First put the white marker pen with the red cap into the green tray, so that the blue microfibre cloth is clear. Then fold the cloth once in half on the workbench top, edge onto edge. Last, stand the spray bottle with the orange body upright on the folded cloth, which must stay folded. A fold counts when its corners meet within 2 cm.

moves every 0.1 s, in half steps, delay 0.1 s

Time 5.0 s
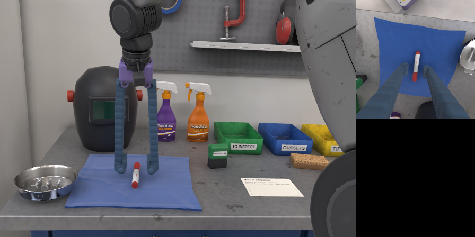C516 R473598462498596527400500493056e514414374

R502510498
hold
hold
R500498500
hold
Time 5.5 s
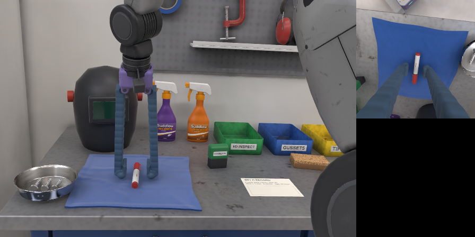C516 R473600462498596528400500493056e513415376

hold
R502496500
R502494500
hold
hold
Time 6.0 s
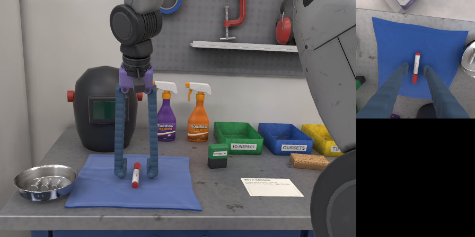C516 R473600462498596528400500493056e513415376

hold
R502498500500500500460
R502498498500500500460
R502498498500500500460
R502496500500500500465
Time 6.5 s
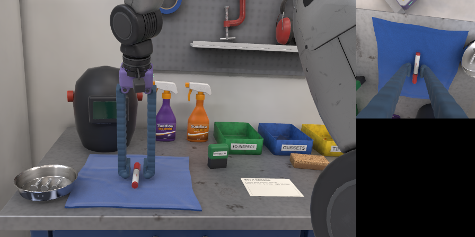C516 R473600462498596528400500493022e513415376

hold
hold
R500498498
hold
hold
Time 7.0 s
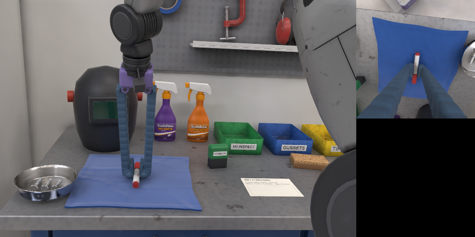C516 R473600462498596528400500493014e513415376

hold
R502476500
R502454500
R504436499
R507428505
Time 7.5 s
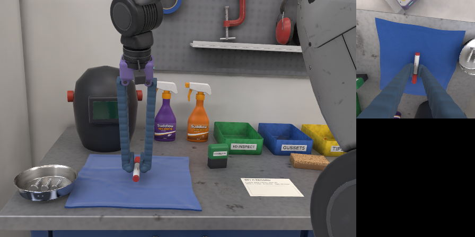C516 R473594462498596528400500493014e515413374

R518420516
R534418525
R554434541
R568456553
R577476562
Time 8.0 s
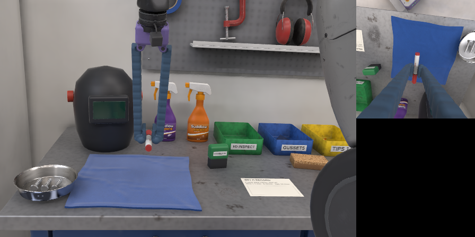C516 R482575470497596527400499493013e525407366

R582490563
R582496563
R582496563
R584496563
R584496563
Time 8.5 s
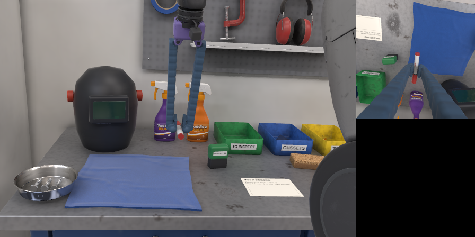C516 R504573488497596527400499493013e534409375

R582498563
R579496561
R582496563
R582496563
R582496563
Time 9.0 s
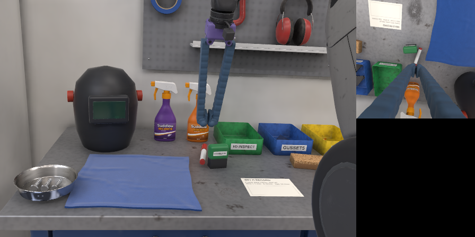C516 R526573506497596526400499493000e543414386

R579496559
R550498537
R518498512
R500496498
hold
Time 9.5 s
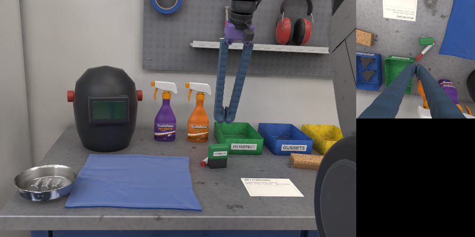C516 R539573516498596527400499493000e549419394

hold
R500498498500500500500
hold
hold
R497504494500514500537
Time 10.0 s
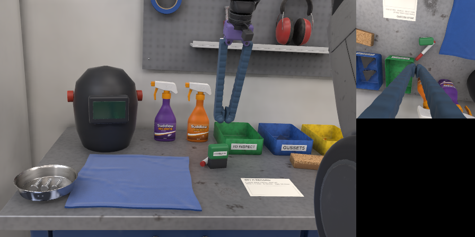C516 R539573516498596527400500493000e549418393

R495512491500530500500
R493516491500534500500
R493516491502534500500
R494516489500534500500
R494516489500534498500
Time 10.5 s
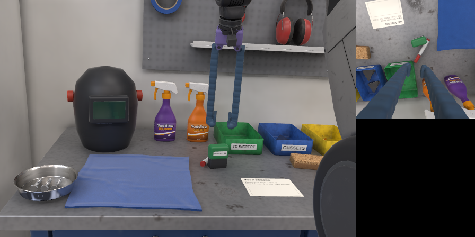C516 R537577514505596527402499520037e545419394

R495516491500534498500
R492516489500534500500
R492516489500532500500
R494516489500528500500
R495508493500516500500
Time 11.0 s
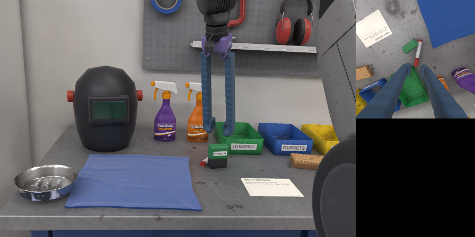C516 R535582511514596524413500549037e539422397

hold
R502496500
hold
R500500500
R500514500
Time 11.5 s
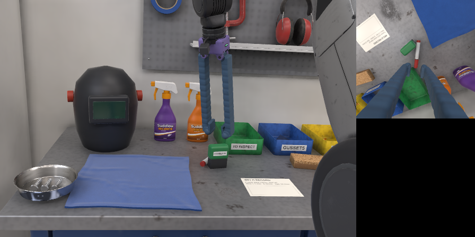C516 R535583510515596523415500553037e538422397

R502530500
R502546500
R500552498
R500550500
R502544500
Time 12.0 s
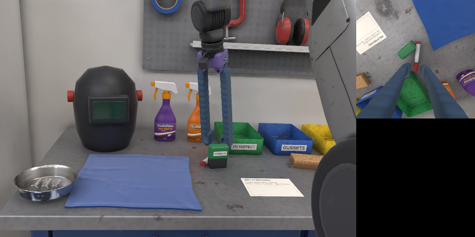C516 R535594511515596523415500553037e537426402

R502532498
R500522498
R500510498
hold
hold
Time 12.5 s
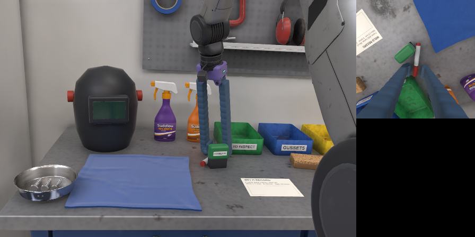C516 R535602511515596523415500553037e536430406

R502496498
R502498500500500500463
hold
hold
hold
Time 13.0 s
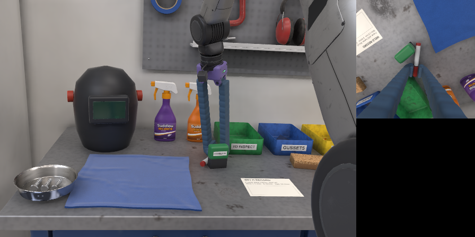C516 R535602511515596523415500553016e536430406

hold
hold
R500480498
R498462500
R498446500
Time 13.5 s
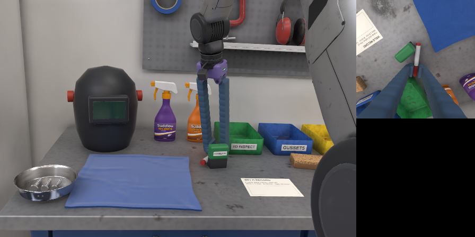C516 R535599511515596524415500553015e536429405

R498438502
R499424504500498500500
R504420512500494500500
R518432526498484500500
R532452540498472500500
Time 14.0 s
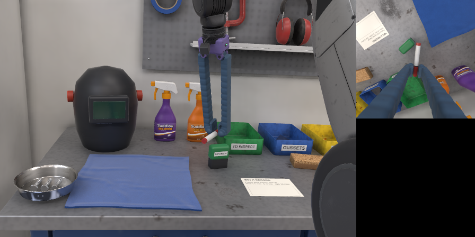C516 R536579514513596524412500548015e539422398

R544474550500466502500
R548486554502466502500
R551494557502466500500
R551496557502466500500
R550496555504466499500
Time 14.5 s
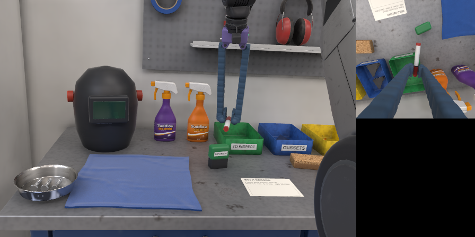C516 R547576527505597525402500520015e547426403

R548500556504466499500
R538508555504470499500
R527518551502476500500
R516522540502486500500
R506520527
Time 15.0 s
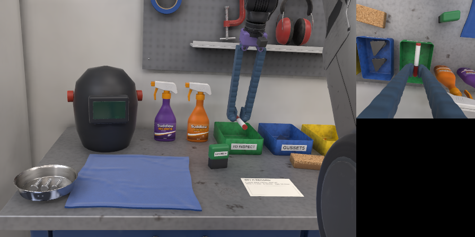C516 R557579542498597526400499493015e557435414

R502512516
hold
R502496498502500500500
hold
R500500500
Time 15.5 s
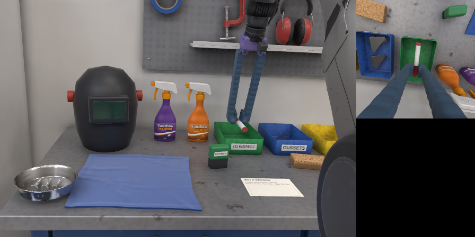C516 R557581545497596527400500492015e557438417

R501514504500498500500
R501530508
R501546508
R501554504502500500500
R500552502
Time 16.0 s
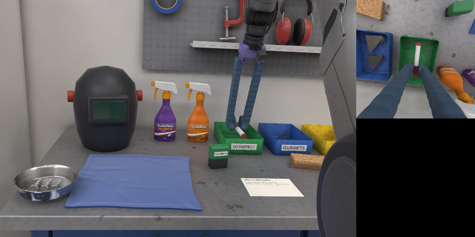C516 R557590547497596527400500491015e558442420

R500544500
R502532498
R502522498
R502510498
hold
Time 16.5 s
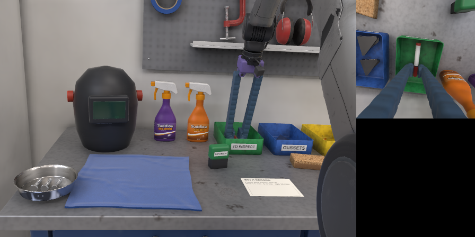C516 R557600547497596528400500491015e558446424

R500496498
hold
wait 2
R502498500500500500526
hold
hold
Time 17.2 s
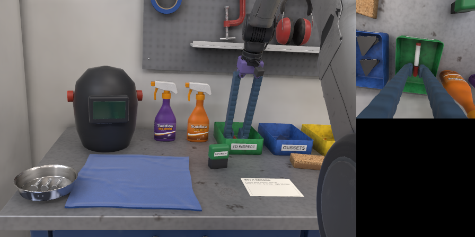C516 R557600547498596528400500491034e558446424

R500496498
hold
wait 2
R501478496500500500503
R503456492
R502434488
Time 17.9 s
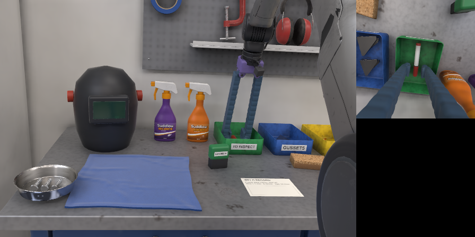C516 R557599547498596528400500491043e557445423

R500426484500498500500
R495416479496492499500
R485412468493484497500
R461434455489476495500
R437458444487468496500
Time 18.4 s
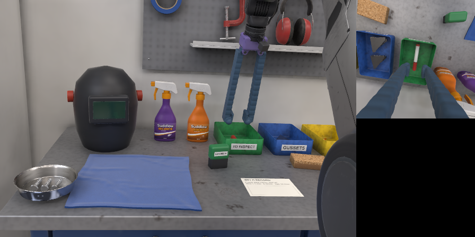C516 R554577540497597526402501483045e556434413

R427482440487466496500
R422494436487466494500
R420496435487466494500
R420498435485466496500
R422498436485466496500
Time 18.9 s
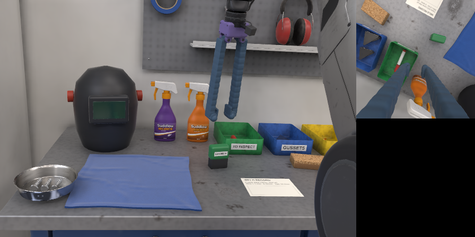C516 R536574525497599516411504455045e547430408

R422498436485466496500
R422508436485466496500
R431518439485470496500
R445534451490476497500
R461548465492484499500
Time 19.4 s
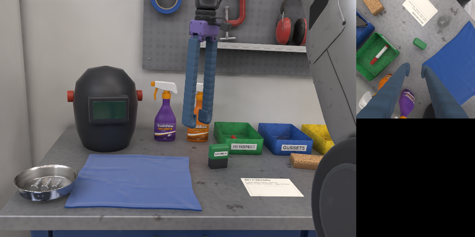C516 R515576507500600503429502430045e536430406

R479550479
R490542489498498502500
R497522494
hold
hold
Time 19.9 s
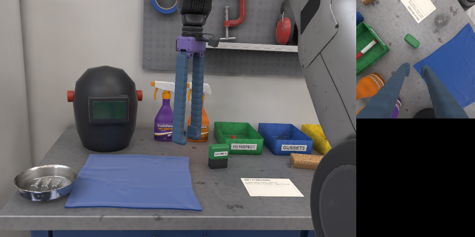C516 R509588502501600500435500424045e531433409

hold
hold
R497510492
R494524487
R492536485
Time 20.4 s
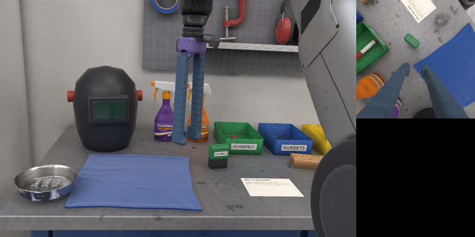C516 R509588501500600500435500424045e531433409

R492540485
R494540489
R497534492
R499524496
R502518498
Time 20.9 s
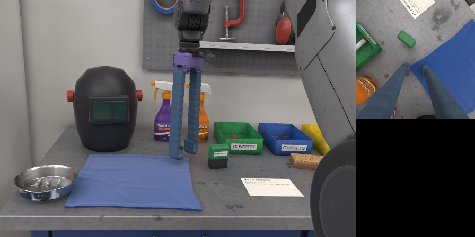C516 R507599499500600500435500424045e529435411

hold
hold
hold
hold
R502500500
hold
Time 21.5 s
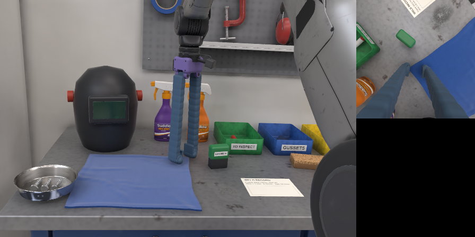C516 R507602498500600500435500424045e529436412

hold
hold
R500500498500500500490
R500502498500500500490
R500502498502500500490
R500502498502500500490
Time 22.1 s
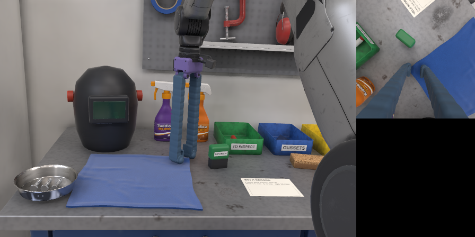C516 R506602498500600500435499424030e529437412

R500502498500500500490
R500502498500500498490
R502502498500500498491
R502502498502500500492
hold
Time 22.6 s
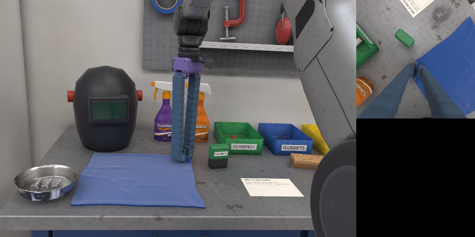C516 R506602498500600500435500424007e529436412

hold
hold
R499486496500494498500
R499466490500486498500
R493446483500478500500
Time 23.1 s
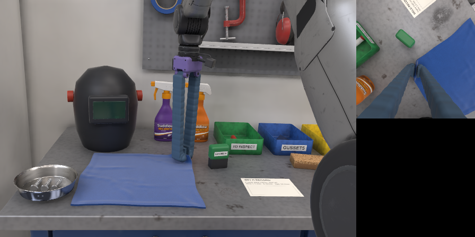C516 R506600497500600500437500422006e529436411

R490436473500474500500
R484434458500468500500
R475440441498464500500
R472452429498464500500
R469468424498464500500
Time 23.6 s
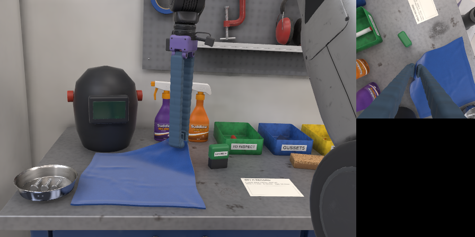C516 R501585486500600501462501408006e529425399

R468484420498464498500
R470498417498466500500
R476512417496466501500
R486520415496464501500
R501530419496464501500
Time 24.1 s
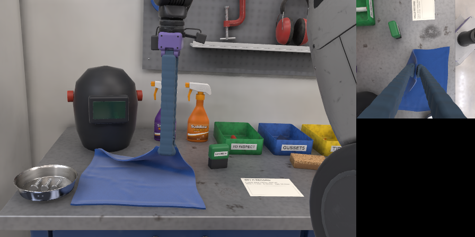C516 R494585464501600501495501400006e526415383

R511536424498466500500
R518542439498468500500
R517542451496472501500
R513534466496480501500
R511524476498486500500
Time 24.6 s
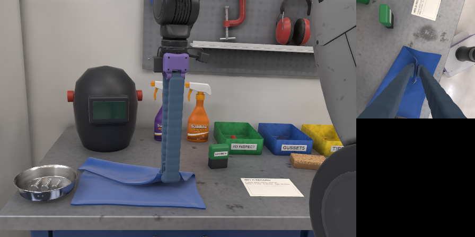C516 R497596447501600501524501403006e526412377

R506510485500492500500
hold
hold
R502498500498500500500
R502498500
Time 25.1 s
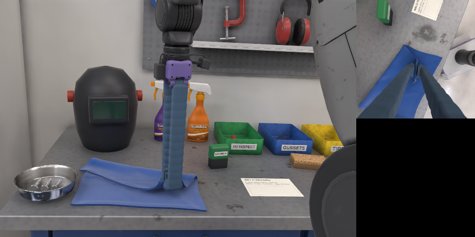C516 R498598444501600501529500404006e526412378

hold
R500496498500500500520
hold
hold
R502498500
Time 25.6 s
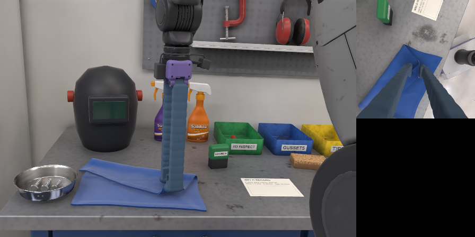C516 R498598444501600500529500404026e526413378

hold
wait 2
R500476498500500500516
R500456500
R496440501502506500500
R489440506500514500500
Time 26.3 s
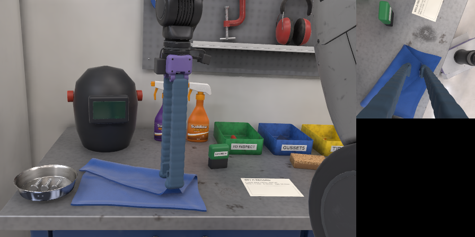C516 R498594444501600500529500404042e527411375

R471448510500524500500
R458466514498532500500
R450482519498536500500
R447494522500536500500
R444500520500536500500
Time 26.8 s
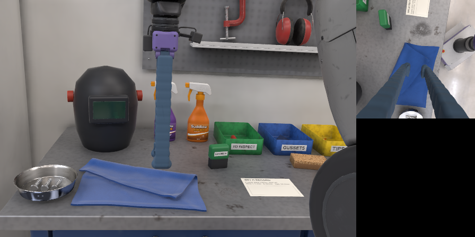C516 R489583447501600500505500400042e526410372

R442498520500536502500
R445500522500536502500
R446500520502536502500
R444500518502536502500
R444498520502536502500
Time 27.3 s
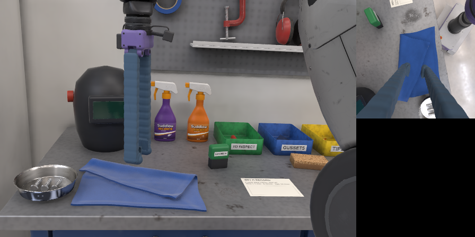C516 R473583453502600500471500404042e516415378

R446498520500536502500
R445500522501536504500
R445500522503536504500
R446498520502536502500
R446498518502536502500
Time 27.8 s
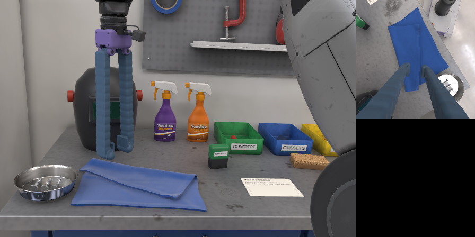C516 R458584459501600500440501420042e507421383

R444500520500536502500
R444500520500536502500
R445500522502536502500
R446498520503534504500
R446498518503534504500
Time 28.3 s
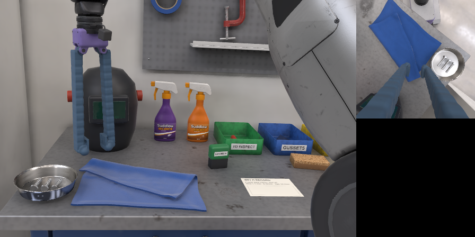C516 R440584465502600500414501448042e496431389

R452500519502532502500
R458500516500528502500
R475496508500516502500
hold
hold
